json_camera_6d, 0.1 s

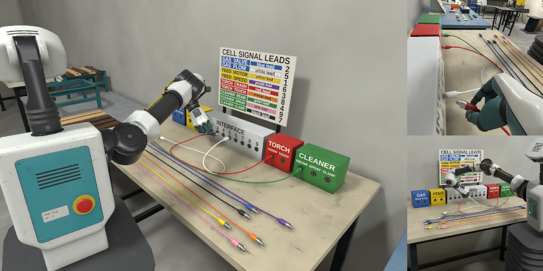R 41 -12 1254, 48 76 43, 16 41 -90, 3, tips 16 34 124, 16 59 125, 6 45 63, -10 42 56, -22 41 51. Base. Camera 587, 1 -91 -42
{"arm": {"position": [0.041, -0.012, 1.254], "rotation": [0.861, -0.504, -0.074, 0.162, 0.410, -0.898], "gripper": 0.003, "thumb": [0.016, 0.034, 0.124], "index": [0.016, 0.059, 0.125], "middle": [0.006, 0.045, 0.063], "ring": [-0.010, 0.042, 0.056], "little": [-0.022, 0.041, 0.051]}, "base": [0.000, 0.000, 0.000]}

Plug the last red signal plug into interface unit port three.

{"arm": {"position": [0.030, -0.038, 1.237], "rotation": [0.818, -0.569, 0.084, 0.348, 0.374, -0.860], "gripper": 0.000, "thumb": [0.018, 0.044, 0.121], "index": [0.018, 0.049, 0.122], "middle": [0.006, 0.045, 0.062], "ring": [-0.011, 0.043, 0.056], "little": [-0.022, 0.042, 0.051]}, "base": [0.000, 0.000, 0.000]}
